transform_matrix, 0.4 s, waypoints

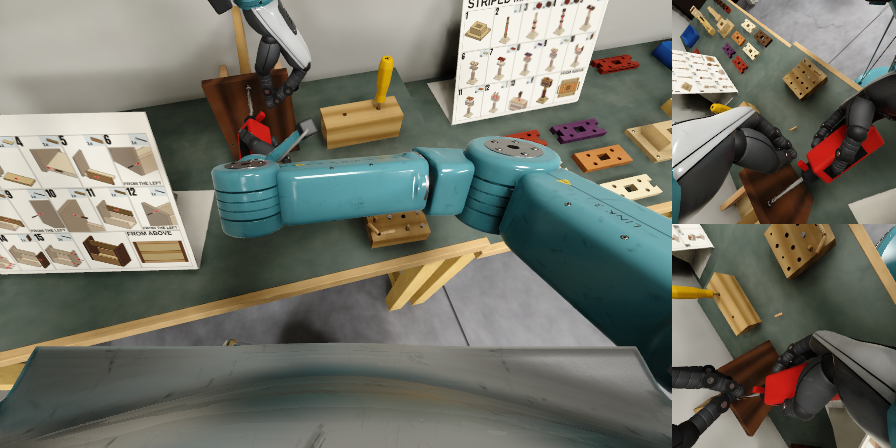R 478 120 1001, 93 37 -7, 3 -26 -97, 30, tips -8 22 120, 26 61 124, 6 72 125. L 523 107 1045, -11 46 -88, -21 86 47, 0, tips 13 -49 122, 22 -48 124, 4 -48 124. Base. Head 0 62. Camera 123 0 1367, 47 0 -88, 0 -100 0
right matrix: 0.375 0.028 0.927 0.478 -0.893 -0.257 0.369 0.120 0.249 -0.966 -0.071 1.001; gripper: 0.030; thumb: -0.008 0.022 0.120; index: 0.026 0.061 0.124; middle: 0.006 0.072 0.125
left matrix: -0.972 -0.209 -0.108 0.523 -0.235 0.857 0.459 0.107 -0.004 0.472 -0.882 1.045; gripper: 0.000; thumb: 0.013 -0.049 0.122; index: 0.022 -0.048 0.124; middle: 0.004 -0.048 0.124
base: 0.000 0.000 0.000
head: 0.000 1.084

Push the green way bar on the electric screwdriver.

right matrix: 0.363 0.027 0.932 0.485 -0.902 -0.241 0.358 0.120 0.234 -0.970 -0.063 1.002; gripper: 0.015; thumb: 0.016 0.068 0.102; index: 0.020 0.041 0.115; middle: 0.005 0.056 0.119
left matrix: -0.972 -0.209 -0.109 0.524 -0.236 0.857 0.458 0.110 -0.002 0.470 -0.882 1.041; thumb: 0.019 -0.074 0.108; index: 0.019 -0.029 0.114; middle: 0.005 -0.039 0.119
